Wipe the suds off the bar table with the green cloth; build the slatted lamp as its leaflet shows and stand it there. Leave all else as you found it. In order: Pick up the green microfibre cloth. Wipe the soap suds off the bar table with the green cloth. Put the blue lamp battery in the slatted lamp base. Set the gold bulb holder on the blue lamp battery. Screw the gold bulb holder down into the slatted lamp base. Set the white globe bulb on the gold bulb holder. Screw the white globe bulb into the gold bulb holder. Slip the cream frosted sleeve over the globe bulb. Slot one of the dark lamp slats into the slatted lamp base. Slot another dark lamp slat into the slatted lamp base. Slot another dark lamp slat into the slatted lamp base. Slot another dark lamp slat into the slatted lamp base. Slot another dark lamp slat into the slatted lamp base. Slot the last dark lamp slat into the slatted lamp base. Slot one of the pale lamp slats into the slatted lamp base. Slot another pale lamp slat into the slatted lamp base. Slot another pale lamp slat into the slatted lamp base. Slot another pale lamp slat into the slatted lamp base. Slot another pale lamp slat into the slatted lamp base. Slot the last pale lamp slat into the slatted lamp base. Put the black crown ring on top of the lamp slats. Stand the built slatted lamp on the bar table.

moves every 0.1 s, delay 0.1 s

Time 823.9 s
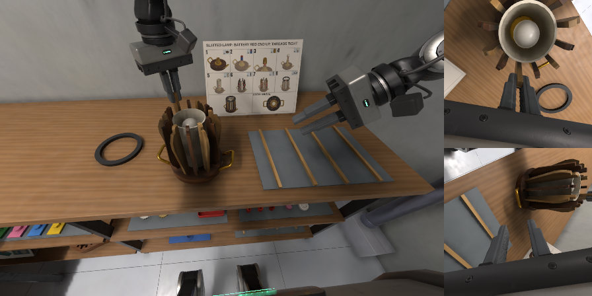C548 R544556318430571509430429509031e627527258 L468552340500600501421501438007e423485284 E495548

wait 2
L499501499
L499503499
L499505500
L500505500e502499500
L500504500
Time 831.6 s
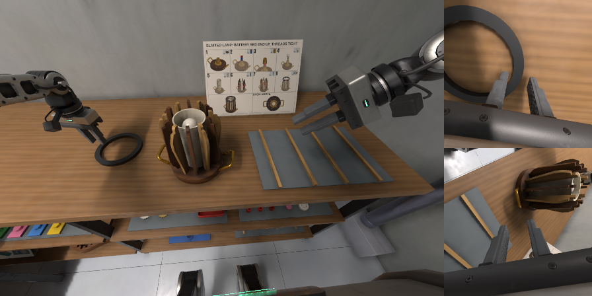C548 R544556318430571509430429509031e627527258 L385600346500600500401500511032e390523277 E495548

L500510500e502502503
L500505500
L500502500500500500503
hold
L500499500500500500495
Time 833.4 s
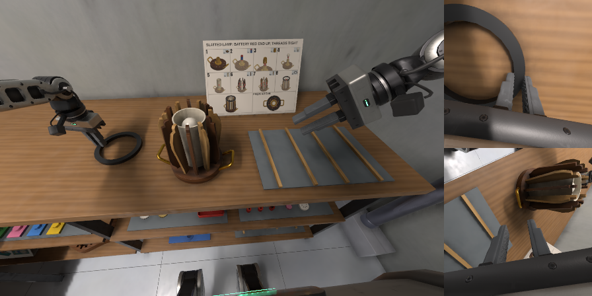C548 R544556318430571509430429509031e627527258 L385602346499600500401499511014e390524278 E495548

L500482500
L500482500
L500486500
L500490500
L500495500
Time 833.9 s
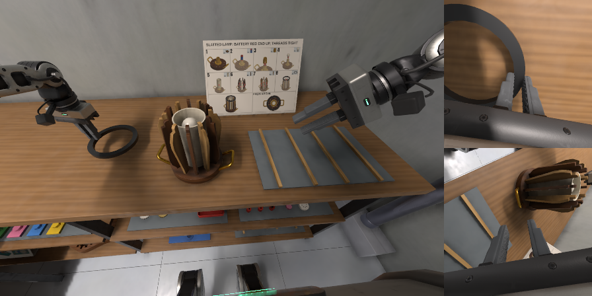C548 R544556318430571509430429509031e627527258 L385593347499600500401499512014e390520277 E495548

hold
hold
L502492500
L504483499
L505473498500500499500
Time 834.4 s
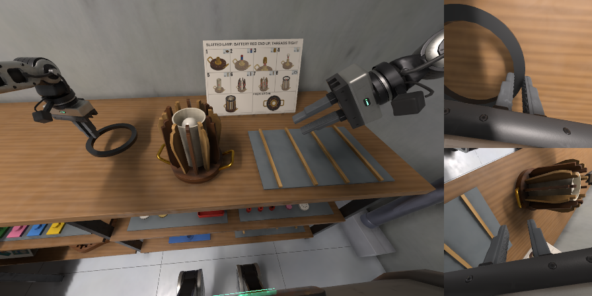C548 R544556318430571509430429509031e627527258 L385591347499600500401499512014e390519276 E495548

L505467498
L507464498
L509464498
L514466497
L519468495
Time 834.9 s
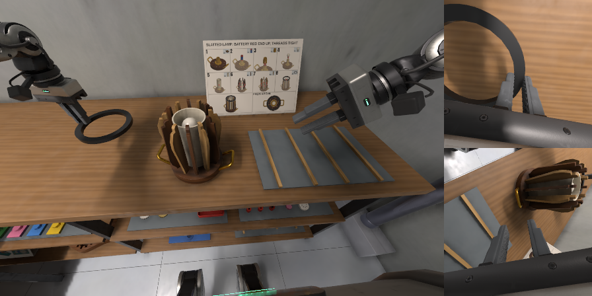C548 R544556318430571509430429509031e627527258 L389572346500600500401500512014e389510273 E495548

L521469495e503482496
L520469495
L520469495
L522470495
L528476494
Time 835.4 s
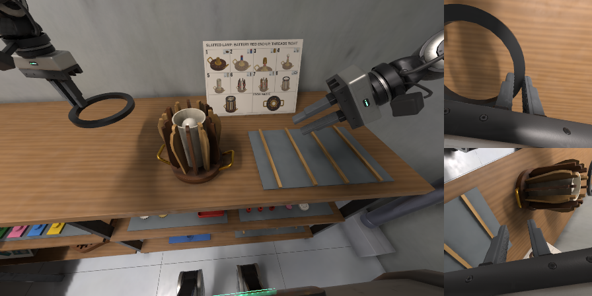C548 R544556318430571509430429509031e627527258 L399557343500600500401500511014e390504271 E495548

L534484494
L535488493
L535488492
L535488491500501499500
L535488491e510488501
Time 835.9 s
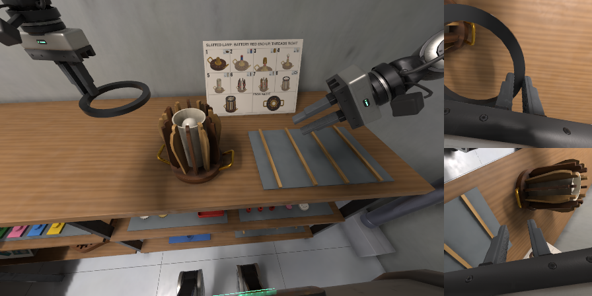C548 R544556318430571509430429509031e627527258 L417547340500600500401500512014e393498271 E495548

L535491492
L536494492
L537498492
L537500491
L538501491
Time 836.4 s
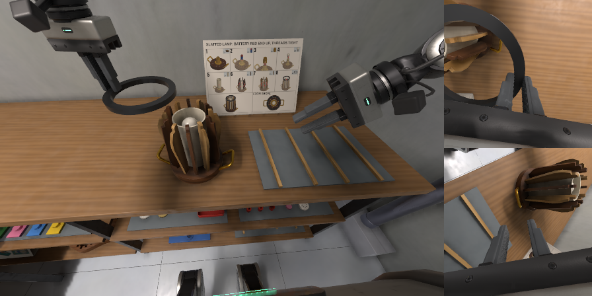C548 R544555318430571509430429509031e627527258 L436543335500600500401500512014e399493273 E495548

L538501492
L537503491
L535505491e516492507
L526508494
L517509497
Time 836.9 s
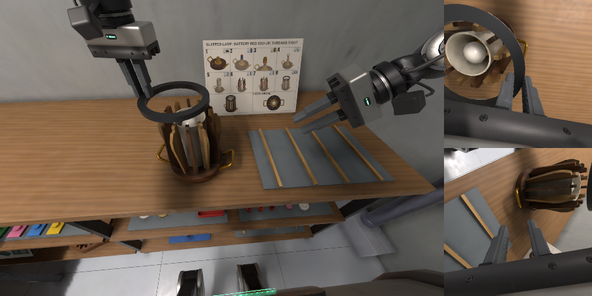C548 R544556318430571509430429509031e627527258 L458545330500600500401500512014e408489278 E495548

L508507499
hold
hold
hold
L499502500
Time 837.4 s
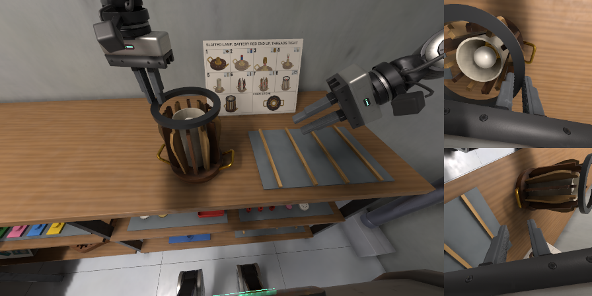C548 R544556318430571509430429509031e627527258 L461547330500600500401500512014e409489279 E495548

L499504500500501500500
L499506501500502500500
L499505501
L499503501
hold
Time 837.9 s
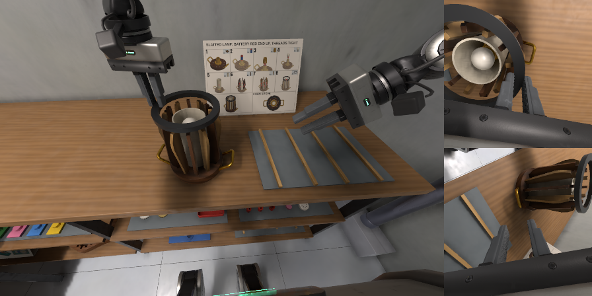C548 R544556318430571509430429509031e627527258 L460550330500600500401500514014e409490280 E495548

L500500500
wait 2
L501501500
L501502500
L501503499
hold
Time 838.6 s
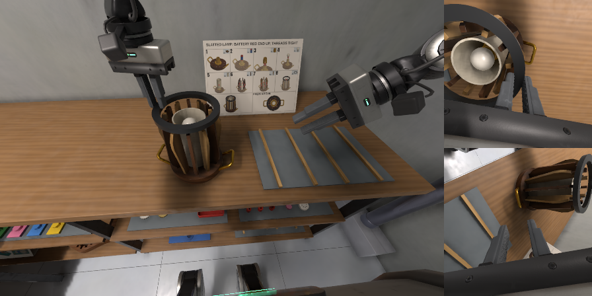C548 R544556318430571509430429509031e627527258 L461550330500600500401500514014e409491280 E495548

L500502500
L500502500
L500503500
L500503500
L500502500
